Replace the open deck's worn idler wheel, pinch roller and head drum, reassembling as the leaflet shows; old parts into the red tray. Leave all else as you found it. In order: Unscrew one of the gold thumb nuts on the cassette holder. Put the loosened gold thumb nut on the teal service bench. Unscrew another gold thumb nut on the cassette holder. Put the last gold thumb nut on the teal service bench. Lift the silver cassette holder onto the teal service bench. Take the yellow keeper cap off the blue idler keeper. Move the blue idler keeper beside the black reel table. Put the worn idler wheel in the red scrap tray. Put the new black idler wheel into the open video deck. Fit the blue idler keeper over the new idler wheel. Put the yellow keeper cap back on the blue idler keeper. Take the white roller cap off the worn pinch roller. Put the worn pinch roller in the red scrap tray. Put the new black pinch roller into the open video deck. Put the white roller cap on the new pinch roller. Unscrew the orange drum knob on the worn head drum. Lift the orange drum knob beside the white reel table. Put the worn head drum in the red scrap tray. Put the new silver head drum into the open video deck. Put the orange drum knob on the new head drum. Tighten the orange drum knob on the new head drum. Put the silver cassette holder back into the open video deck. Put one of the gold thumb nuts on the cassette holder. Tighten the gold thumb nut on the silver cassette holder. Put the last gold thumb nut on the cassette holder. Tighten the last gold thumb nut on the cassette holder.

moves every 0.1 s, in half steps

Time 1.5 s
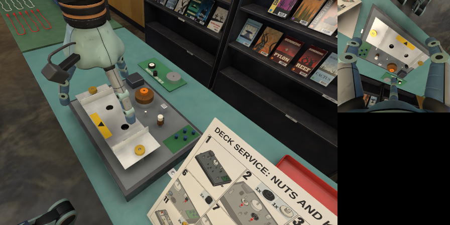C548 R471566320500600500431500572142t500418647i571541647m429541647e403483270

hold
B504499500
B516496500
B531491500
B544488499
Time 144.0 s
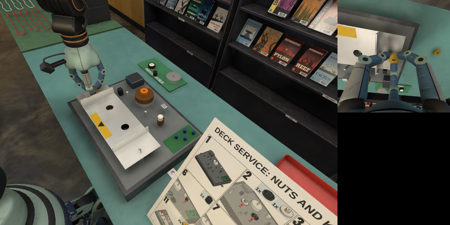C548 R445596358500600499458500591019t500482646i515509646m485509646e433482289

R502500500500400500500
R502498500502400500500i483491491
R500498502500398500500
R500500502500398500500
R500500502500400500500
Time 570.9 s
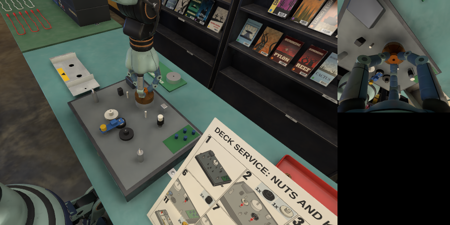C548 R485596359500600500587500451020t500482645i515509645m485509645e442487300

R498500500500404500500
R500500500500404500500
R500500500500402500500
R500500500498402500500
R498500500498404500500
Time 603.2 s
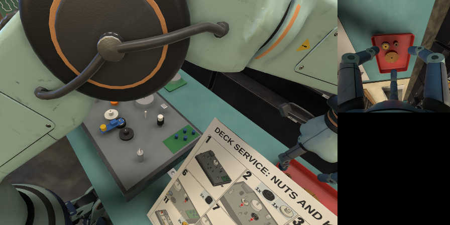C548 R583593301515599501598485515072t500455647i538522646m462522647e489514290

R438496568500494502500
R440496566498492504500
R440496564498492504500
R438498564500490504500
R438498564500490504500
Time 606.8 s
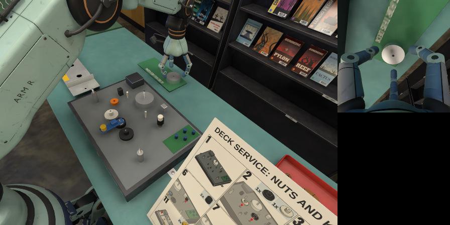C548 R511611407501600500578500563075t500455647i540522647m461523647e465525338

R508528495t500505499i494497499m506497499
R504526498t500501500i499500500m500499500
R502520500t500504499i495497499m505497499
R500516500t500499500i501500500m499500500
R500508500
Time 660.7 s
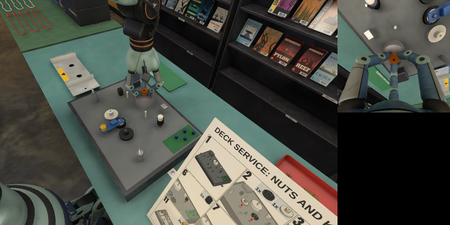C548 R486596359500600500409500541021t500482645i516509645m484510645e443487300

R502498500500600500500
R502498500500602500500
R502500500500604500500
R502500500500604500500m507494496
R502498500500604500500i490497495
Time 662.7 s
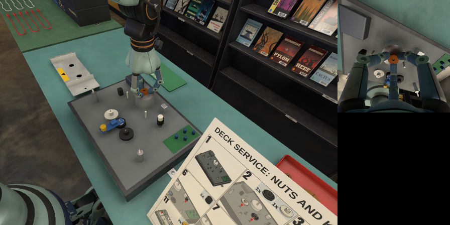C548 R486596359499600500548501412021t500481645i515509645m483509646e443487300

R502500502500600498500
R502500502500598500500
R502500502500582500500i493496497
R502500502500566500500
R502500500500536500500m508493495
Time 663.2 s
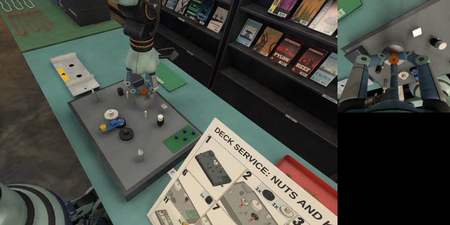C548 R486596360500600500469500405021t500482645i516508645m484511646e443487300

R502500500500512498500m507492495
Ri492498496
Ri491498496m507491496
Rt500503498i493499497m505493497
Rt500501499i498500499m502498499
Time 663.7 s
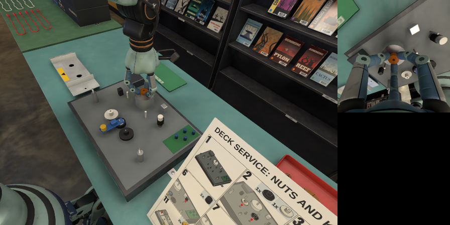C548 R486596359501600500463500407022t500481645i516508645m484511646e443487300

Rt500499500i501500500m499501500
Rt500497500i503501500m498502500
R502500500i502501500
hold
Rt500500501
R500498500t500501500
R500498500500496500500m500499500
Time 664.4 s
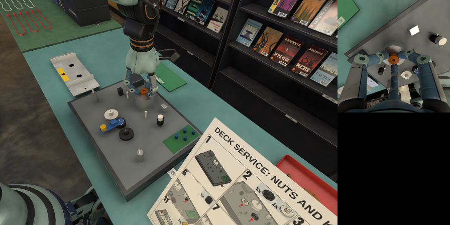C548 R486596360501600500464500407027t500479645i518509645m482513646e443487300

R500498500500476500500
R500500500500450500500
R500500500500426500500
R500500500500408502500t500499500i501501500
R500500500500402502500t500498501i502502501m499500500
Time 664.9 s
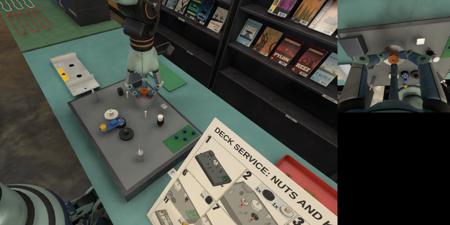C548 R486596360500600500516500401027t500479645i519509645m481512646e443487300

R500500500500402500500t500497501m498500500
R500500500500400500500i502502501
R500500500500402500500t500498501
R500500500500418500500
R500500500500436500500
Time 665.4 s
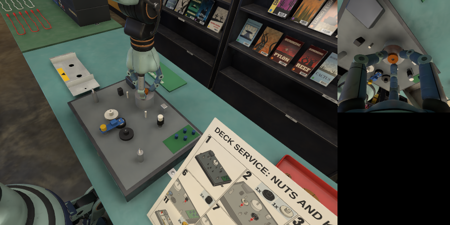C548 R486596359500600500587500450032t500476646i521512646m480512646e443487300

R500502500500464500500t500504498i495497498m505497498
Rt500503500i498499500m502499500
R498502500t500505498i494497498m505497498
Rt500508497i491495496m509495496
Rt500511495i486492493m514492493
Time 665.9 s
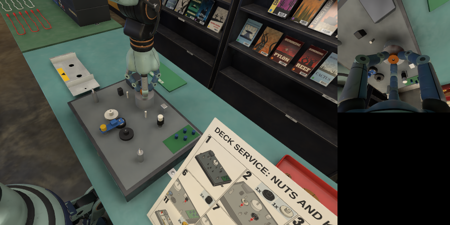C548 R486596359500600500593500464022t500480645i516509645m483510645e443487300

Rt500507497i492495496m509494496
hold
Ri493496496
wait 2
R502500500500506500500
R502498500500514500500
R500498500500516500500
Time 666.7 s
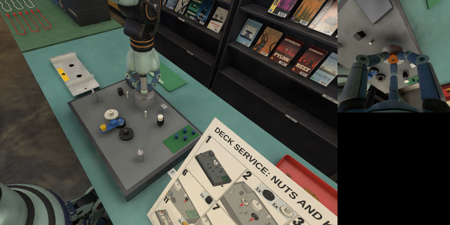C548 R486596359500600500591500458021t500480645i515508644m485509645e443487300

R500498502500516500500t500508497i490496496m509494495
R500498500500516500500t500507498i492497497m507494496
R502500500500516500500t500507497i491497496m508494495
R502500500500516500500t500509496i489496494m510492494
R500500500500518500500t500511495i487496493m511491493
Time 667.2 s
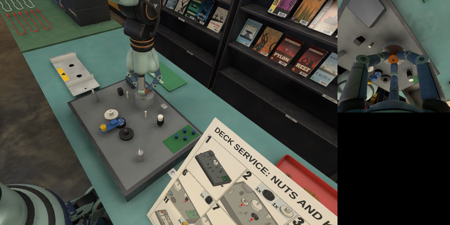C548 R486597359500600500583500445020t500481645i516507644m485510644e443487300

R500500500500518500500i486496493m511490493
R500498500500516500500t500511495
R500498500500516500500i486497493m511489493
R500500500500518500500
R500500500500518500500
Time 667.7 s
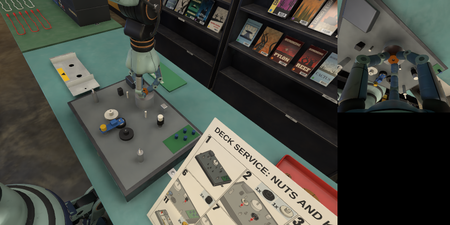C548 R486597359499600500574500432019t500482645i516506644m486511644e443487300

R500498500500516500500i485498494m510487493
R500498500500512500500
R500498500500508500500
R500500500500506500500i485499493
R500500500500506500500
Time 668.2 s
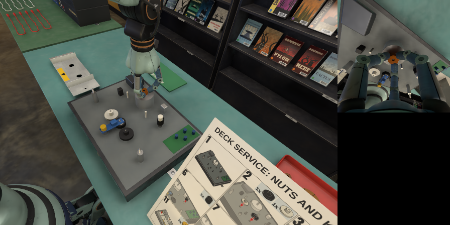C548 R486597360499600500567501426019t500482645i515506644m486511644e443487300

R500498498500506500500i485500493m510486492
R500498498500506500500
R500500500500506500500
R500498500500506500500i484501493m509485492
R500498500500506500500
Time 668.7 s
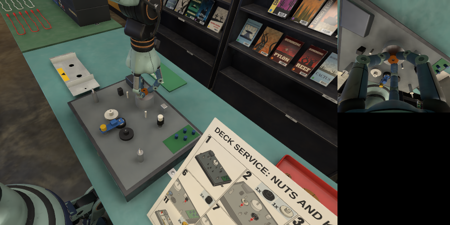C548 R486597360499600500564501423019t500482645i515506644m485510644e443487300

R500498500500506500500
R500498500500506500500
R500498498500508498500
R500498500500508498500
R500498500500506500500
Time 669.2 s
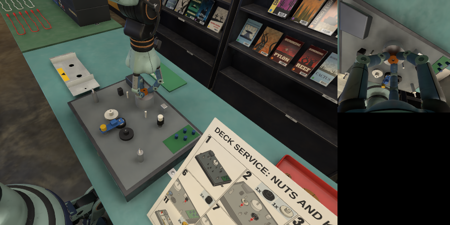C548 R486597360500600500559500419019t500482645i514507644m485510644e443487300

R500498500500506500500
R500498500500506500500i485502494m510485492
R500498500500506500500
R500498500500506500500
R500498500500506500500
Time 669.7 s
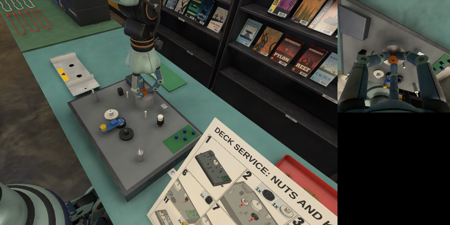C548 R486597360500600500556500417019t500482645i514507644m484510645e443487300

R500500500502508500500
R500500500502508500500
R500498500500506500500
R500498500498506500500
R500500500500498500500m510484491
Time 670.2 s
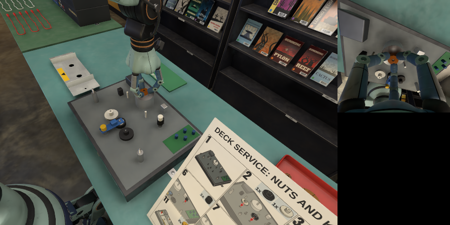C548 R486597360500600500552500414019t500482645i514507644m484510645e443487300

hold
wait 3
Rt500506497i493499497m507492496
Rt500501500i499500500m501499500
Rt500498500i502501500m498501500
Rt500498500
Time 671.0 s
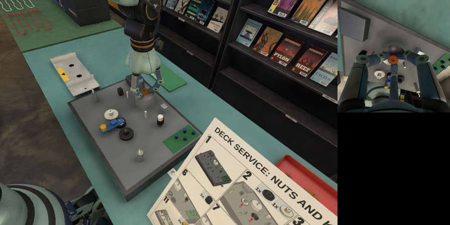C548 R486596360500600501553501415023t500480645i516507644m483511645e443487300

hold
Ri500501500
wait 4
R500492500
R500482500
R500474500
R502470500t500498501i503502501m499501501
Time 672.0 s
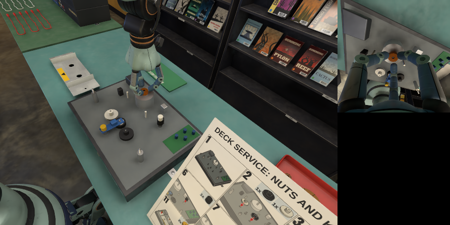C548 R486593360500600501553501415024t500479645i516508644m482511645e442486299

R502472502500492500500t500497501i504503501m498501501
R500480500500480500500t500497501i504504502m497501502
R496480502500470500500t500498501i503503502
R490476505500466500500m498501501
R485476509500462500500t500499500
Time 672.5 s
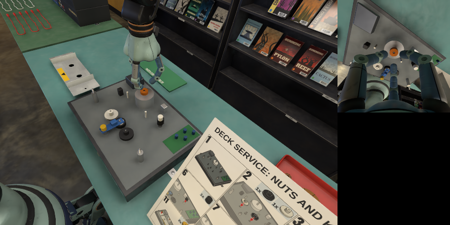C548 R485586360500600501569501428032t500476647i521512647m479512646e440485296

R479482511500462500500t500499500
R475490514500462500500
R473496514500462500500
R471500516500460502500
R473500516500462502500
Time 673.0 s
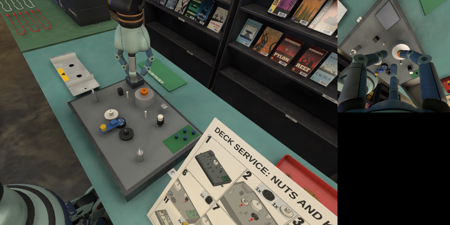C548 R478584364499600501590501457033t500475646i521512647m479512647e438485296

R473502516500462500500
R473502514500462500500
R471502514500462500500
R471500516500462500500
R471500516500462500500
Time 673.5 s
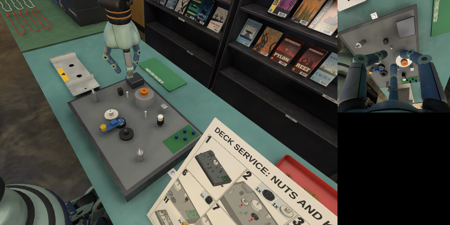C548 R471584368500600500600500492033t500475646i521512647m479512647e437485297

R473502514500462502500
R473502514500462502500
R473500516500462500500
R473500516500464500500
R473500516500462500500t500497500i503502500m497502500
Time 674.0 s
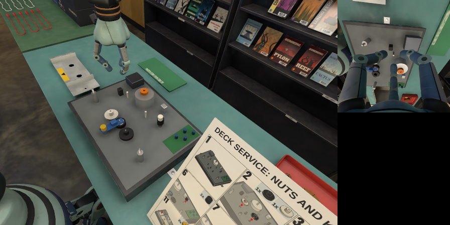C548 R463584372499600500596501528033t500475646i521512647m479512647e437485298

R473500514500462500500
R473500514500462502500t500495500i505503500m495503500
R473500516500462502500t500496500i504502500
R473500516500462500500t500495500i505503500m495503500
R471502516500462500500t500495500i505502500m496502500
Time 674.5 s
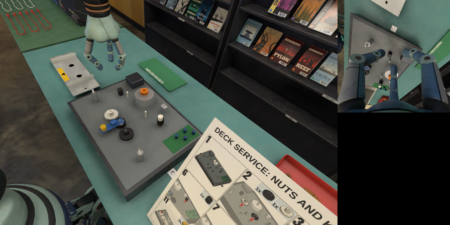C548 R456584376499600500580501560046t500469647i526515647m473516647e436485300

R471504516500462500500t500495500i505503500m495503500
R471502516500462500500t500495500i505503500m495503500
R473500516500462502500t500495500i505503500m495503500
R473500516500462502500t500494500i505503500m495503500
R473502516500462500500t500495500i504503500m496502500
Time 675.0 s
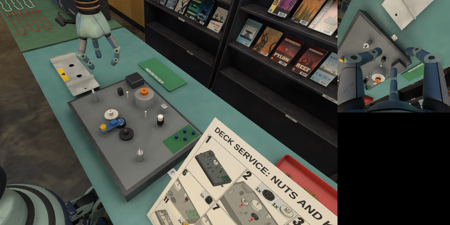C548 R448585381499600499553501585062t500461647i534520647m466520647e435486303

R471502516500464500500t500494500i505503500m495503500
R471502514500462500500t500495500i505503500m495503500
R471500514502462500500t500494500i506503500m494503500
R473500514502464502500t500495500m495503500
R473500514500462502500t500494500i506503500m494503500
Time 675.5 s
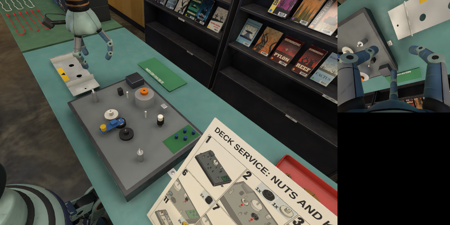C548 R440585385500600500520501598079t500453647i541524647m459524647e434487306

R473502516500462500500t500495500m495503500
R473502516500462500500t500494500i506503500m495503500
R473502516500462500500t500495500i505503500m496503500
R473502516500462500500t500494500i506503500m495503500
R473502516500462500500t500495500i505503500m495503500
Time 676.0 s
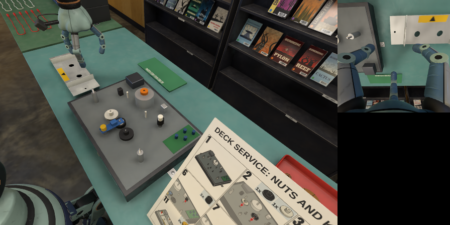C548 R433585389500600499483501599095t500444647i548528647m452528647e432488310

R473502514500462500500t500494500i505503500m494503500
R471500514500462500500t500495500i504503500
R473500516500462502500t500494500i505503500m494503500
R473500518500462502500m496502500
R473500516500462500500t500494500i506503500m494504500
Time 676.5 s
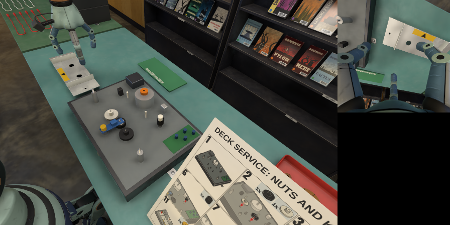C548 R426586393500600499449501586112t500436647i555532647m445532647e430490314

R471500516500462500500t500496500i504502500m497502500
R471502514500462500500t500493500i506504500m494504500
R473502514500462500500t500496500i504502500m496502500
R473500516500462500500t500493500i506504500m494504500
R471500516500462500500t500496500m496502500
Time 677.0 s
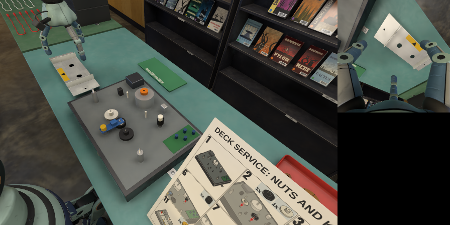C548 R418586397501600499422501562129t500428647i563536647m437536647e428492318

R471502516500464500500t500493500i506504500m494503500
R473502514500464502500t500496500i503502500
R471502514500462502500t500494499i505503499m494503499
R471504514502462500500i504502499
R471506516502462500500t500494498i506503498m495503498
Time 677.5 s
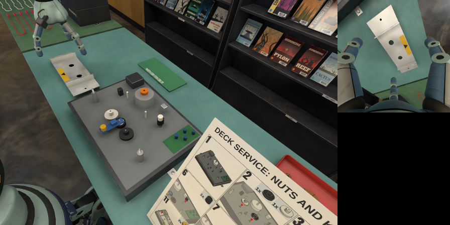C548 R410586402501600499405501531142t500419646i570541647m429541646e425494322

R473508516500462500500t500496499i504502499
R475512514500462500500t500494497i505503497m495503497
R477516514500462500500i504502497
R479520511500464500500t500497498m497502498
R481522511500462500500
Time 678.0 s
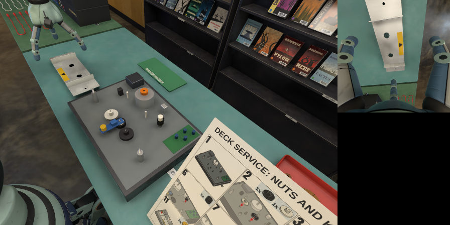C548 R403590406501600499400501495142t500412643i576544643m424544643e421497327

R485524509500462502500
R486526507500462502500
R490528505500462500500
R494530502502462500500
R498532500502464500500
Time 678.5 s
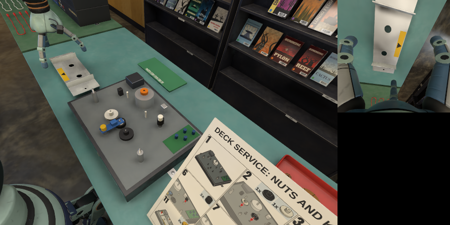C548 R400598407501600500409501459142t500411642i577544643m423544643e420500331

R500530500500464500500
R500530500500468500500
R500530500500476500500
R500518500500488500500
hold
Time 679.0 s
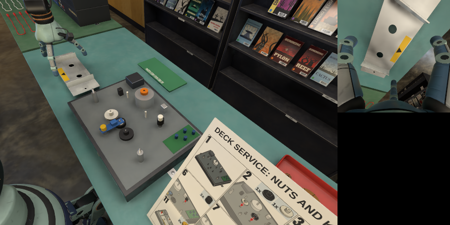C548 R400605407501600500422501438142t500411642i577544643m423544643e419502333

hold
hold
R500520500
R500540500500498500500
R500548500500496500500
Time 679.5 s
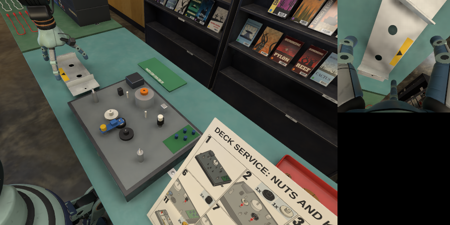C548 R400611407501600500422501437142t500411642i577544643m423544643e419503335

R500544498t500501501i499500501m501500500
R502538498
R502530498502500500500t500502501
R500520498t500506502i494496502m506496503
R500514498t500502501i498499501m501499501
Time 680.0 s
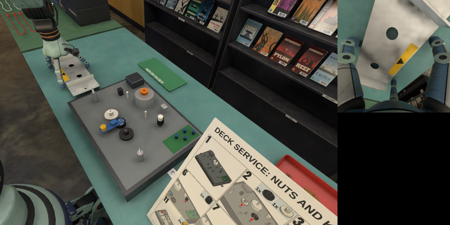C548 R400619407501600501423501437142t500415644i574543644m426543644e419506338

R500508500t500504502i491495504m506496503
Rt500509503i485491506m513493505
Rt500498499i501501499m499501499
Rt500496498i507504497m495503498
Rt500494498i511505496
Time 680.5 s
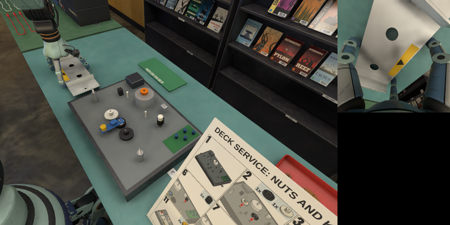C548 R400620407501600501423501437142t500415644i572542645m428542645e419507338

Ri505502498
hold
Ri499500500
Rt500501500
Rt500507502i495497502m504498502
hold
Rt500505502i497498502m504498502
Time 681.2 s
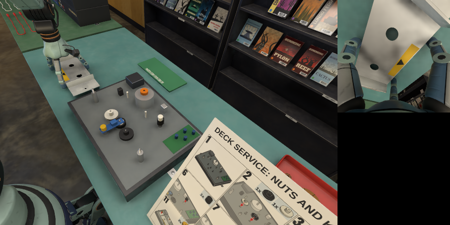C548 R400620407501600501423501437142t500419646i571541646m429541646e419507338

Rt500499501i496498502m501499501
Rt500504502i488493503m508495503
Rt500512504i480488505m517490505
Rt500518505i475486504m523487506
Rt500509503i491493502m507495503
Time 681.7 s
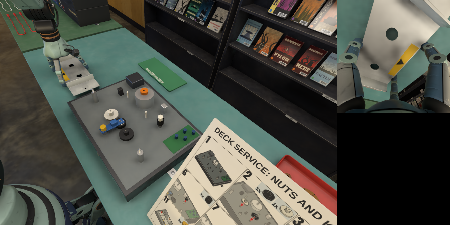C548 R400619407501600501423501437127t500421648i556536650m442537650e419506338

Rt500507502i499494500m498497500
Rt500505501i507496498m492498498
Rt500507502i506495499
R500502498t500511503i493492501m507494502
R500500498i490493502
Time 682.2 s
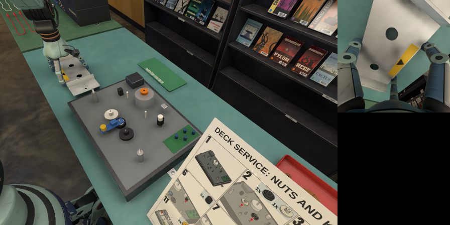C548 R400619407501600501423501437130t500420647i557536649m439537650e419506338

Rt500508502i495496501m505497501
Ri498497501
Rt500514503i491491501m510492502
Rt500521504i483486501m518486503
Ri482486501m518486503
Rt500521503i486486500m516486501
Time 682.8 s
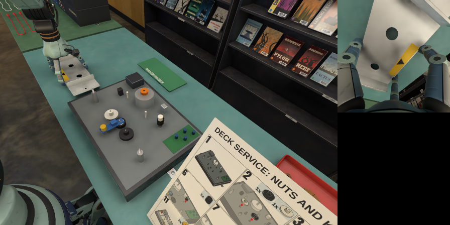C548 R400619407501600501423501437121t500422647i549536649m445537650e419506338

Rt500518502i497488500m507489500
Rt500513502i501492500m502493500
Rt500510502i501497500m499497500
Rt500504501i500497500m500498500
Rt500500501i499500501m500500501
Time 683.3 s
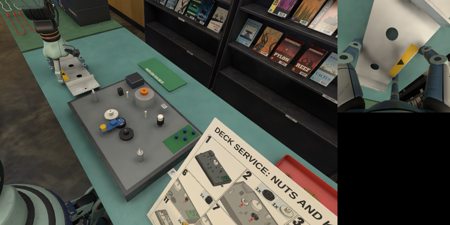C548 R400619407500600501423501437120t500421646i548537648m447537650e419506338

hold
Rt500501501
Ri499499500
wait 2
Rt500502500i499498500
Rt500503501
hold
Ri498498500m501499500
Rt500503501
Rt500504501i498497500
hold
Ri499497501
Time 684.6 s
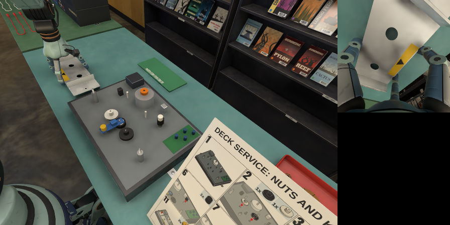C548 R400619407500600501423501437120t500420646i547536648m447537650e419506338

Rt500504501i499497501m501498501
R500500500
hold
R500498502t500505501
R498496502
R498492502t500505502
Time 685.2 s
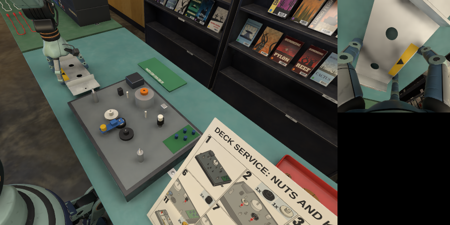C548 R400619407501600501423501437120t500421646i547537649m447537651e419506338

R500490500i499496500
R502490500m501498500
R500494500t500499500i499500500m500500499
R500496500i500502500m502500499
Rt500497499i501502500m502500499
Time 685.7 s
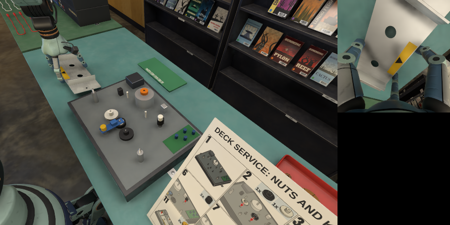C548 R400617407501600501423501437115t500423647i546535649m449535650e419505337

hold
hold
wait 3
R500502500t500498500i502502500m498501501
R500504500t500496499i503502500m497501501
R500506500500500502500i515505500m490503500
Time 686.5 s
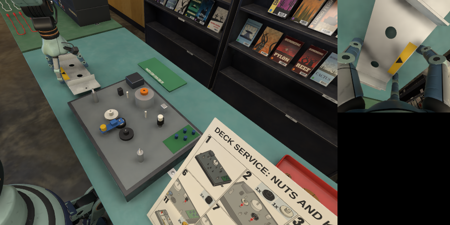C548 R400617407501600501423501436122t500419646i549537649m447537650e419506337

R500506498t500499500i515503499m489502498
R500506498t500496499i519505497m482506496
R500506500t500499501i511502498m488503497
R500506500t500491496i514505494m486506494
R500506500t500493496
